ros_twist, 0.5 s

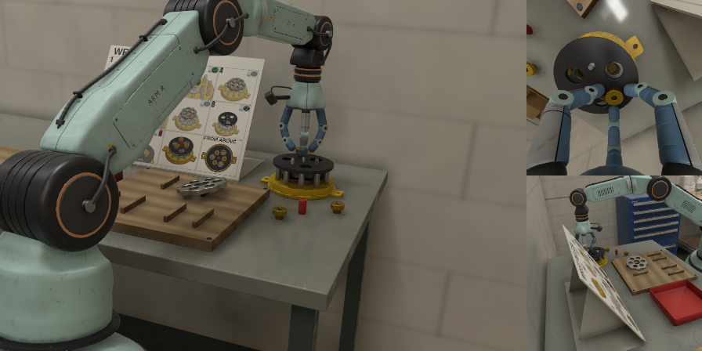R 513 -361 89, 0 0 -100, 100 -4 0, 34, tips 0 -25 146, 21 12 146, -22 12 146. Base. Camera -703 -244 409, 95 -3 -31, -1 -100 6

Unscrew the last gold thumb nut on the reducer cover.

twist: {linear: {x: 0.000, y: 0.001, z: 0.000}, angular: {x: 0.00, y: 0.00, z: -2.21}}
gripper: {position: 0.034}
thumb: {thumb_x: 0.000, thumb_y: 0.000, thumb_z: 0.000}
index: {index_x: 0.000, index_y: 0.000, index_z: 0.000}
middle: {middle_x: 0.000, middle_y: 0.000, middle_z: 0.000}
cmd_vel: {linear: {x: 0.000, y: 0.000}, angular: {z: 0.000}}
